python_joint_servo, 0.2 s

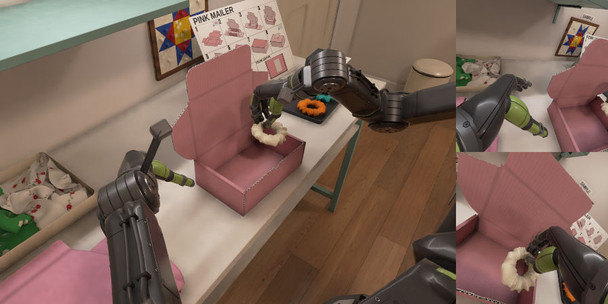R joints 49 12 -49 112 8 -107 54, 508 -38 136, 17 -1 -99, 98 -7 17, 8, tips 15 36 124, 21 59 125, 4 59 125, -13 54 122, -27 56 109. L joints 63 69 -69 99 100 -31 38, 543 239 146, 5 -75 -66, -100 -7 0, 96, tips 15 12 123, 21 -104 125, 4 -106 125, -13 -106 122, -28 -104 102. Torso joints 340. Base. Camera 135 528 596, 50 -58 -64, -76 -65 0
right.servo_j([0.852, 0.205, -0.852, 1.960, 0.136, -1.864, 0.940])
right.gripper.move(0.008)
right.move_thumb(0.015, 0.036, 0.124)
right.move_index(0.021, 0.059, 0.125)
right.move_middle(0.004, 0.059, 0.125)
right.move_ring(-0.013, 0.054, 0.122)
right.move_little(-0.027, 0.056, 0.109)
left.servo_j([1.095, 1.201, -1.202, 1.728, 1.743, -0.543, 0.660])
left.gripper.move(0.096)
left.move_thumb(0.015, 0.012, 0.123)
left.move_index(0.021, -0.104, 0.125)
left.move_middle(0.004, -0.106, 0.125)
left.move_ring(-0.013, -0.106, 0.122)
left.move_little(-0.028, -0.104, 0.102)
torso.move(0.340)
base.move(0.000, 0.000, 0.000)

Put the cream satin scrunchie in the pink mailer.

right.servo_j([0.947, 0.157, -0.978, 1.861, 0.183, -1.819, 1.048])
right.gripper.move(0.000)
right.move_thumb(0.015, 0.041, 0.123)
right.move_index(0.021, 0.056, 0.124)
right.move_middle(0.004, 0.058, 0.124)
right.move_ring(-0.013, 0.054, 0.121)
left.servo_j([1.095, 1.202, -1.203, 1.729, 1.743, -0.542, 0.660])
left.move_index(0.021, -0.106, 0.124)
